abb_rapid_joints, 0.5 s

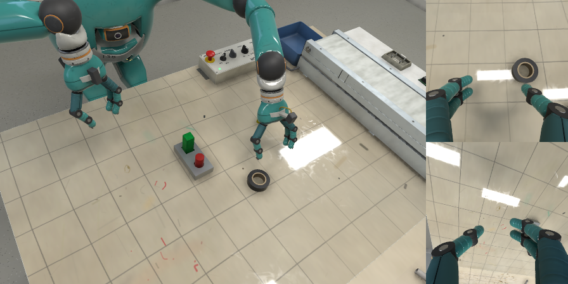R joints 134 77 -74 98 -76 94 124, 559 -210 194, 20 7 -98, -34 94 0, 44, tips 0 -31 146, 12 30 146, -12 30 147. L joints 125 49 -86 54 -91 65 -60, 783 178 67, 45 -4 -89, -9 -100 0, 83, tips 0 51 146, 12 -50 147, -12 -50 146. Torso joints 308. Camera 1102 -325 774, -47 40 -79, 55 83 10
T_ROB_R: MoveAbsJ [133.9,76.7,-73.9,98.2,-76.3,93.6,123.6], vmax, fine, tool0;
T_ROB_R: g_MoveTo 44.1;
T_ROB_R: Set_thumb [0.0,-31.2,145.9];
T_ROB_R: Set_index [11.5,29.8,146.4];
T_ROB_R: Set_middle [-11.5,30.1,146.8];
T_ROB_L: MoveAbsJ [124.9,48.8,-85.8,53.9,-91.4,65.4,-60.0], vmax, fine, tool0;
T_ROB_L: g_MoveTo 83.4;
T_ROB_L: Set_thumb [0.0,50.8,145.7];
T_ROB_L: Set_index [11.5,-49.6,146.7];
T_ROB_L: Set_middle [-11.5,-49.8,146.4];
Set_torso [308.1];

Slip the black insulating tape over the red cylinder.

T_ROB_R: MoveAbsJ [138.6,76.2,-71.7,95.7,-75.1,98.6,123.4], vmax, fine, tool0;
T_ROB_R: g_MoveTo 44.2;
T_ROB_R: Set_thumb [0.0,-31.3,145.9];
T_ROB_R: Set_index [11.5,29.9,146.4];
T_ROB_R: Set_middle [-11.5,30.0,146.0];
T_ROB_L: MoveAbsJ [129.4,50.6,-84.7,55.2,-91.4,68.9,-59.9], vmax, fine, tool0;
T_ROB_L: g_MoveTo 83.9;
T_ROB_L: Set_thumb [0.0,51.0,145.6];
T_ROB_L: Set_index [11.5,-49.9,146.7];
T_ROB_L: Set_middle [-11.5,-49.4,146.3];
Set_torso [272.1];
